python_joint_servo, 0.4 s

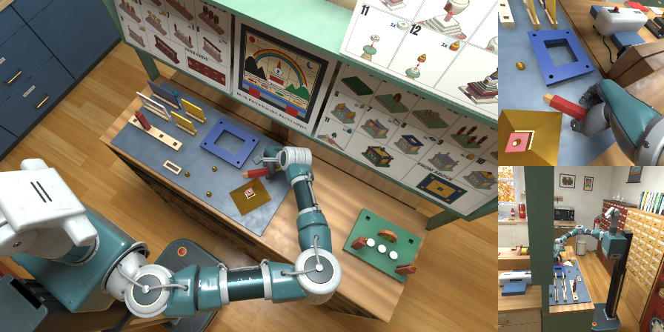R joints 87 54 -102 94 105 -51 -4, 524 -147 31, -34 7 -94, 71 67 -21, 23, tips 15 20 124, 15 73 126, 6 43 75, -10 40 66, -21 39 60. Torso joints 689. Base. Camera 183 -367 1027, 30 26 -92, 57 -82 -5
arm.servo_j([1.521, 0.938, -1.786, 1.648, 1.832, -0.897, -0.062])
arm.gripper.move(0.023)
arm.move_thumb(0.015, 0.020, 0.124)
arm.move_index(0.015, 0.073, 0.126)
arm.move_middle(0.006, 0.043, 0.075)
arm.move_ring(-0.010, 0.040, 0.066)
arm.move_little(-0.021, 0.039, 0.060)
torso.move(0.689)
base.move(0.000, 0.000, 0.000)

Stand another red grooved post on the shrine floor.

arm.servo_j([1.516, 0.937, -1.786, 1.644, 1.831, -0.893, -0.066])
arm.gripper.move(0.016)
arm.move_thumb(0.015, 0.025, 0.124)
arm.move_index(0.015, 0.068, 0.125)
arm.move_middle(0.006, 0.044, 0.075)
arm.move_ring(-0.010, 0.040, 0.065)
